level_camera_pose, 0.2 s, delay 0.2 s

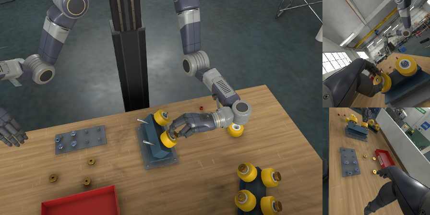R -515 716 506, 0 100 0, 86 0 -51, 96, tips 15 -12 123, 21 106 124, 4 106 125, -13 107 122, -28 104 102. L 49 745 515, -69 70 -19, 68 71 15, 21, tips 16 -28 124, 25 -63 126, 7 -64 125, -10 -43 56, -22 -42 51. Base. Camera 870, 0 76 65, 100 0 0
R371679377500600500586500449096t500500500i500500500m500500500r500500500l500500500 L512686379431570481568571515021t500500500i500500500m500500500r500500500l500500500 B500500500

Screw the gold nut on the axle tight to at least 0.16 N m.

R371679376 L512686379431570482571561466006t499482495i497511497m499507497l501500500
